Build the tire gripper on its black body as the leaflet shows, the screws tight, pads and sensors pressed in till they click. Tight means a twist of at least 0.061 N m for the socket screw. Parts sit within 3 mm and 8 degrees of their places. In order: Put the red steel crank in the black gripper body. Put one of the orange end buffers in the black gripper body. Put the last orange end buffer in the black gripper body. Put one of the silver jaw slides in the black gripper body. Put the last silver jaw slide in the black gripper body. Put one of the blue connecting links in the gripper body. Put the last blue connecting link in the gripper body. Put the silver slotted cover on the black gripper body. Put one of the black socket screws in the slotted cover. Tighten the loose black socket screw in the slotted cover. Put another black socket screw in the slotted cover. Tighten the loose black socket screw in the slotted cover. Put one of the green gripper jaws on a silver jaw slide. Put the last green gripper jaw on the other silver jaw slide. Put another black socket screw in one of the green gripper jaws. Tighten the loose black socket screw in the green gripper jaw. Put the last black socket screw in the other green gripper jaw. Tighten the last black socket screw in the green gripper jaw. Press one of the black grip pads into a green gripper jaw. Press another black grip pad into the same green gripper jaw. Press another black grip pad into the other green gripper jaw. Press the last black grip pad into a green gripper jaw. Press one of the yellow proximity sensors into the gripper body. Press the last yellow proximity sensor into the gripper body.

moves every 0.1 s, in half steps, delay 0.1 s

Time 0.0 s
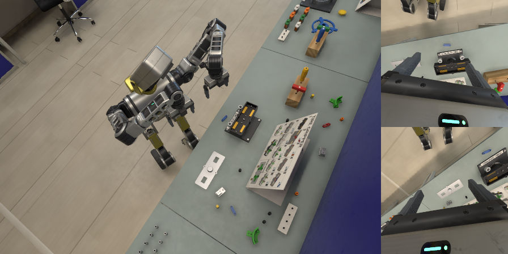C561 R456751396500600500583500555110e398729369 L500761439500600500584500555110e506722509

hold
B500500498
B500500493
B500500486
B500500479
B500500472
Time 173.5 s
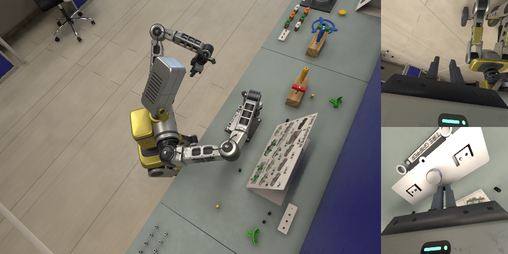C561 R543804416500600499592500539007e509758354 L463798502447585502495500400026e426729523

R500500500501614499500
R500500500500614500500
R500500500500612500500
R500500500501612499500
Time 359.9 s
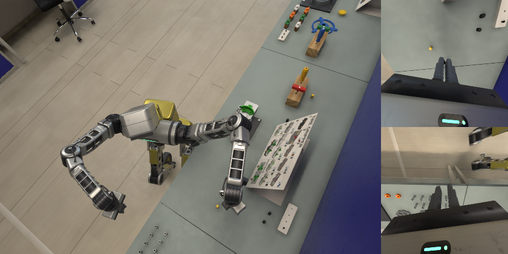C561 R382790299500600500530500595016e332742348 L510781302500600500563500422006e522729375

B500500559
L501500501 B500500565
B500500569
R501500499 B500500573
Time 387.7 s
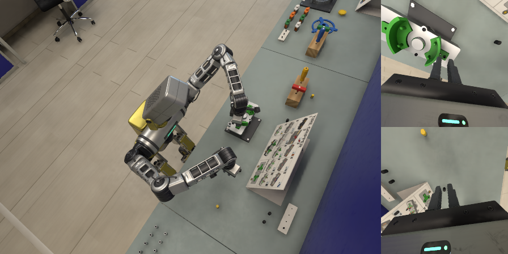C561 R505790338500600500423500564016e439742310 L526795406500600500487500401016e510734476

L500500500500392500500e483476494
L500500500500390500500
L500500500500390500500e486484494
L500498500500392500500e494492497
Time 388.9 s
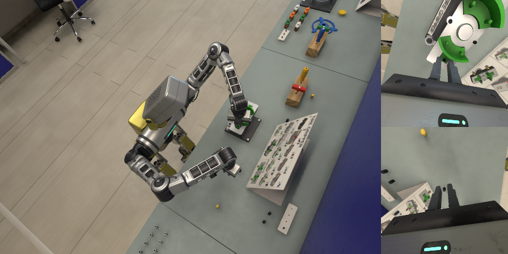C561 R505790338500600500423500564016e439742310 L526801406500600500598500479016e506728473

hold
L500500500500500500484
hold
hold
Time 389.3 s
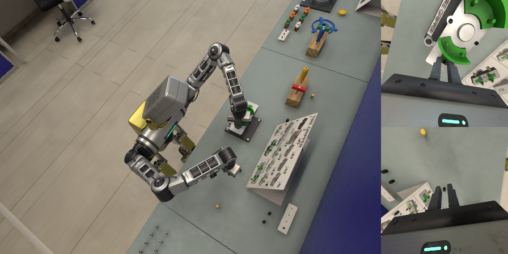C561 R505790338500600500423500564016e439742310 L526802406500600500598500479007e506728473

hold
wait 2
L500500500500544500500
L500500500500590500500
L500500500500608500500e522532512
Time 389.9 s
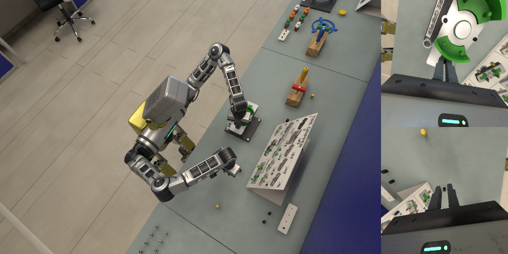C561 R505790338500600500423500564016e439742310 L526802406500600500586500449007e508730474

L500502500500608500500
L500502500500608500500
L500502500500608500500
L500502500500608500500e515526508
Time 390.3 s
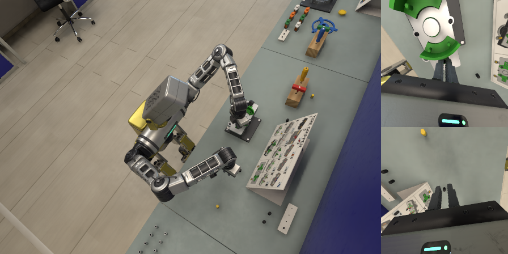C561 R505790338500600500423500564016e439742310 L526802406500600500523500403007e511735476

L500502500500608500500
L500502500500608500500
L500502500500608500500e513522505
L500502500500608500500
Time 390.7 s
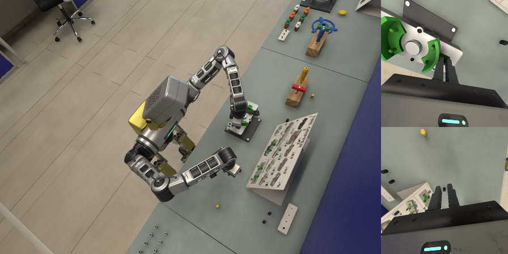C561 R505790338500600500423500564016e438742310 L526802406500600500447500415007e514740477

L500502500500610500500
L500502500500610500500e511520503
L500502500500608500500
L500502500500608500500
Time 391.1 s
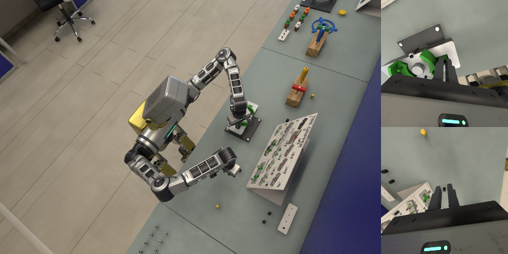C561 R505790338500600500423500564016e439742310 L526802406500600500402500480007e516744477

L500502500500608500500e507518502
L500502500500608500500
L500502500500610500500
L500502500500610500500e508516500
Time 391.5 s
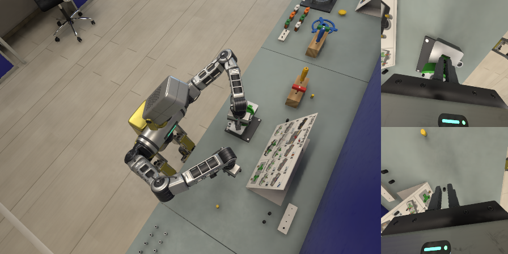C561 R505790338500600500423500564016e438742310 L526802406500600500417500556007e518747478

L500502500500602500500
L500502500500564500500
hold
hold
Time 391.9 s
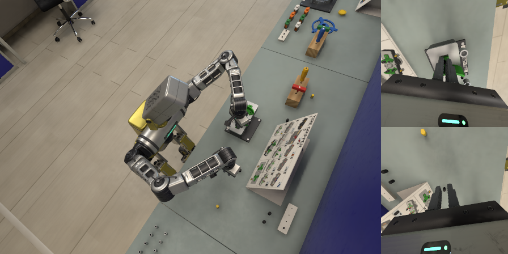C561 R505790338500600500423500564016e439742310 L526802406500600500453500589007e519749478

hold
L499502499500500500514
L500502500500500500509
hold
hold
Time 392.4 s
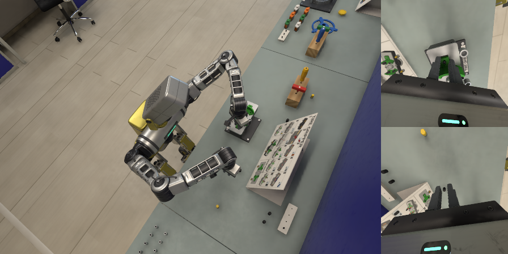C561 R505790338500600500423500564016e439742310 L526802406500600500454500589016e519749478

L499484499
L499460499
L500456500500476500500
L500476500500434500500e493486498
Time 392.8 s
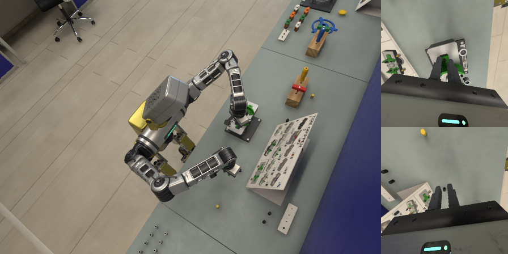C561 R505790338500600500423500564016e439742310 L525797406500600500452501588016e517746478

L500494500501402501500e496490498
L501500499500392500500
L501500499500392500500
L500500500500392500500e491486502
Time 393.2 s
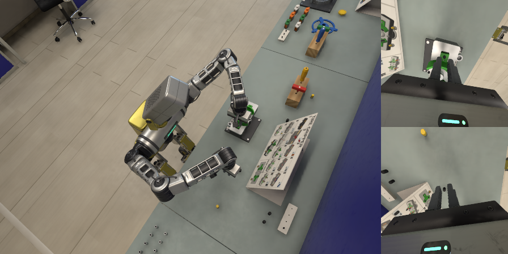C561 R505790338500600500423500564016e439742310 L526795406500600500407500536016e516743477

L500500500500390500500
L500500500500390500500
L500500500500392500500e490484501
L499500501500392500500
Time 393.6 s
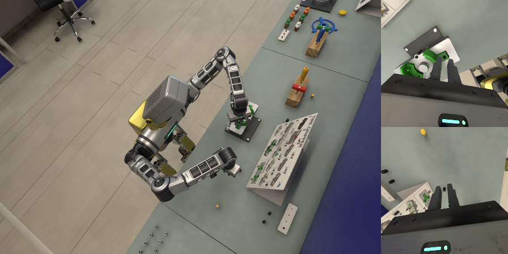C561 R505790338500600500423500564016e439742310 L526795406500600500409500458016e514739477

L500500500500392500500
L500500500500392500500e489482500
L500500500500392500500
L501500501500390500500
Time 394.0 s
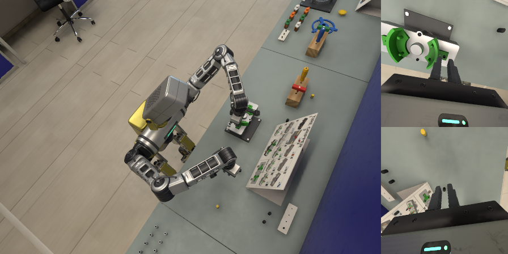C561 R505790338500600500423500564016e439742310 L526795406500600500467500406016e511735476

L500500500500390500500e485478495
L500500500500392500500
L500500500500392500500
L500498500500392500500e482476492
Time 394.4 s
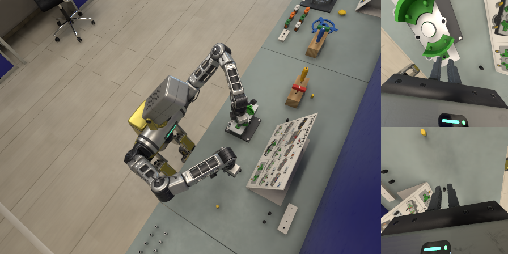C561 R505790338500600500423500564016e439742310 L526795406500600500545500411016e507730475

L500500500500392500500e494494497
L500500500500392500500
L500500500500416500500e492488494
L500498500500458500500
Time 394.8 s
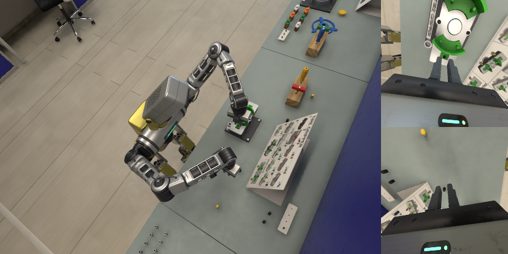C561 R505790338500600500423500564016e439742310 L526795406500600500595500469016e505727474

L500514500
L500536500
L500542500
L500526500500500500500
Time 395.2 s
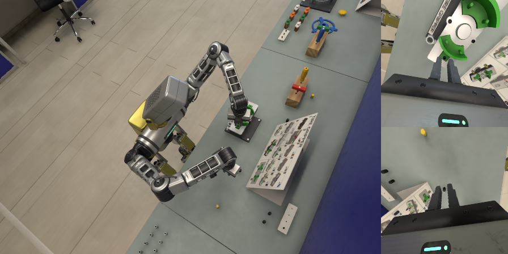C561 R505790338500600500423500564016e439742310 L525800406500600500598500479016e506728473

L500510500
hold
hold
L500500500500500500484
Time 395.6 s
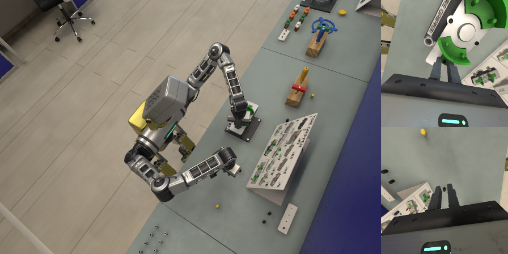C561 R505790338500600500423500564016e439742310 L526802406500600500598500479016e507728473

hold
hold
hold
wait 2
L500500500500544500500
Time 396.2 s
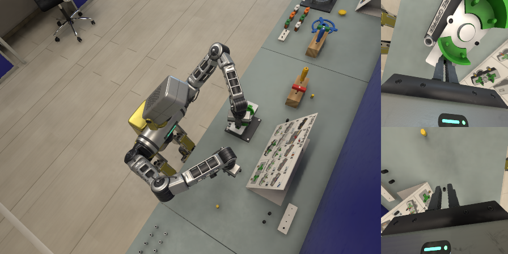C561 R505790338500600500423500564016e439742310 L526802406500600500598500479007e507728473

L500500500500590500500
L500500500500608500500e522532512
L500500500500608500500
L500500500500608500500
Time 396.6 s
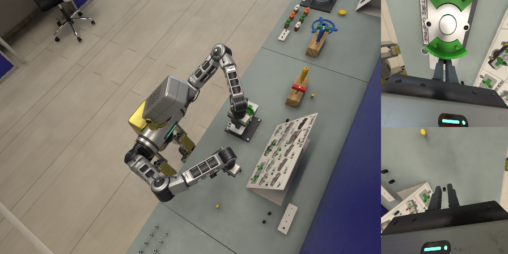C561 R505790338500600500423500564016e439742310 L526802406500600500560500420007e511734475

L500500500500608500500
L500500500500608500500e515526508
L500500500500608500500
L500500500500608500500
